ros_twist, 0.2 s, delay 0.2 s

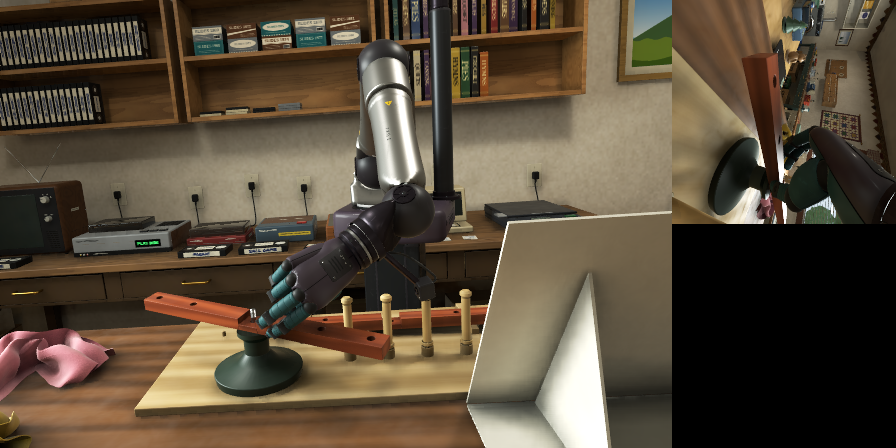R 687 12 101, -5 -81 -58, 100 -7 0, 23, tips 16 27 124, 24 65 125, 5 63 125, -10 43 56, -22 42 51. Base. Camera 1226 305 348, -92 -34 -19, -33 94 -7

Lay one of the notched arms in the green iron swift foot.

twist: {linear: {x: -0.006, y: 0.004, z: -0.005}, angular: {x: 0.00, y: 0.00, z: 0.00}}
gripper: {position: 0.008}
thumb: {thumb_x: 0.000, thumb_y: 0.000, thumb_z: 0.000}
index: {index_x: 0.000, index_y: 0.000, index_z: 0.000}
middle: {middle_x: 0.000, middle_y: 0.000, middle_z: 0.000}
ring: {ring_x: 0.000, ring_y: 0.000, ring_z: 0.000}
little: {little_x: 0.000, little_y: 0.000, little_z: 0.000}
cmd_vel: {linear: {x: 0.000, y: 0.000}, angular: {z: 0.00}}
